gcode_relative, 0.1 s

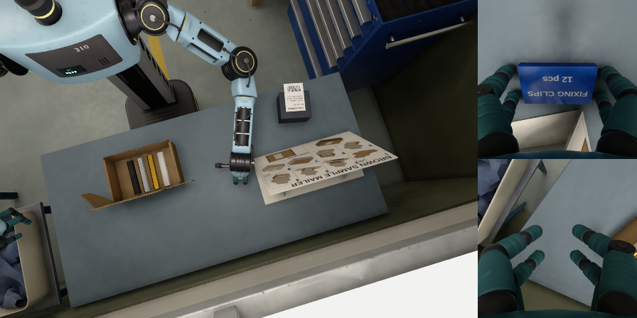R 502 -382 222, -3 5 -100, -65 76 6, 34, tips 18 -25 131, 19 25 131, -19 25 131, -19 -25 131. L 506 356 15, 1 0 -100, -96 28 -1, 101, tips 18 59 131, 19 -59 131, -19 -59 132, -19 58 132. Base. Camera 601 321 1110, -12 4 -99, 28 96 0

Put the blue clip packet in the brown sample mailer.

T1 G91 G1 X0.0 Y0.0 Z0.0 A0.0 B0.0 C0.0 S34.1
T2 G91 G1 X0.0 Y0.0 Z0.0 A0.0 B0.0 C0.0 S95.7
T2 M100 (thumb) 0.0 -5.2 0.1
T2 M100 (index) 0.0 5.4 0.1
T2 M100 (middle) 0.0 5.4 0.1
T2 M100 (ring) 0.0 -5.4 0.1
